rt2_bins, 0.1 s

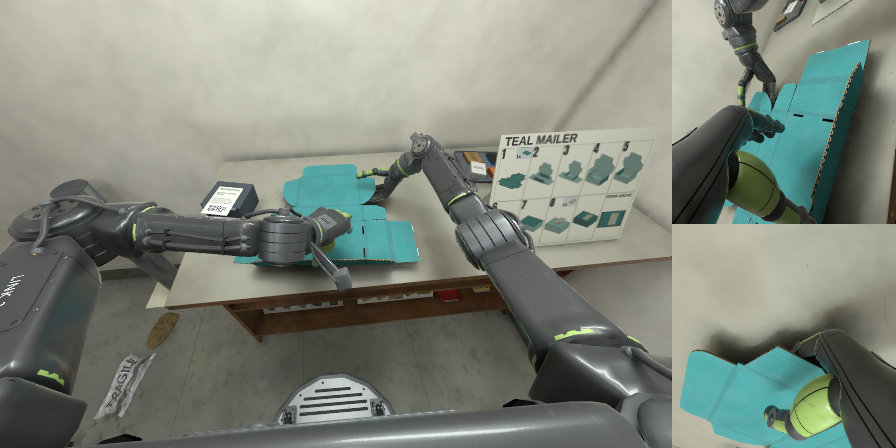R 689 -131 876, 27 93 -24, 0 -25 -97, 34, tips 15 23 125, 21 71 126, 4 71 126, -12 72 122, -27 74 109. L 419 -20 913, 26 4 -97, -70 70 -16, 96, tips 15 12 123, 21 -103 125, 4 -106 126, -13 -107 122, -28 -104 102. Base. Head -4 49. Camera 102 -6 1349, 66 -4 -75, -7 -100 0

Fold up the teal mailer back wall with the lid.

0 128 128 128 128 128 128 167 128 128 128 128 128 128 128 128 128 128 128 128 128 128 128 130 129 129 132 125 118 0 128 128 128 128 128 128 128 128 128 128 128 128 128 128 128 128 128 128 128 128
